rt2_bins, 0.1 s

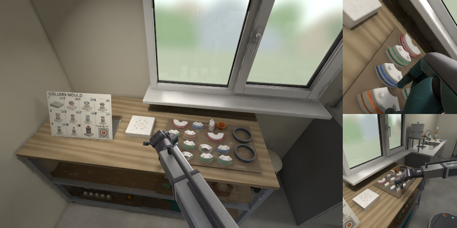R 555 446 95, 4 -18 -98, 98 21 0, 20, tips 15 20 122, 15 75 123, 7 37 87, -8 31 78, -18 33 70. Base. Camera 30 206 883, 68 29 -68, 40 -92 0

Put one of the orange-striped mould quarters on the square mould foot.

0 128 127 121 128 128 128 199 128 128 128 128 128 128 128 128 128 128 128 128 128 128 128 128 128 128
